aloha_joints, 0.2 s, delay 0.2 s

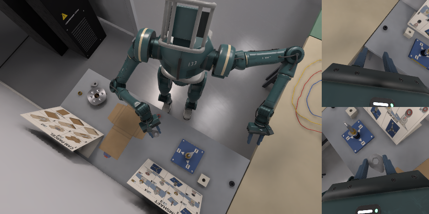R joints 44 28 -45 116 -132 87 14, 473 -50 207, 39 40 -83, 72 -70 0, 41. L joints 70 113 -97 122 -129 23 42, 367 516 185, 70 9 -70, 13 -99 0, 45. Torso joints 507. Base. Camera 598 80 1304, -26 -13 -96, -27 96 -5
[1.220, 1.973, -1.699, 2.121, -2.258, 0.406, 0.739, 0.41, 0.764, 0.487, -0.794, 2.019, -2.306, 1.516, 0.252, 0.38, 0.507, 0.000, 0.000, 0.000]

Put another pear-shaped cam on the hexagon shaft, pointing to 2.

[1.220, 1.973, -1.700, 2.121, -2.258, 0.404, 0.739, 0.41, 0.833, 0.209, -0.934, 1.796, -2.455, 1.488, 0.297, 0.29, 0.507, 0.000, 0.000, 0.000]
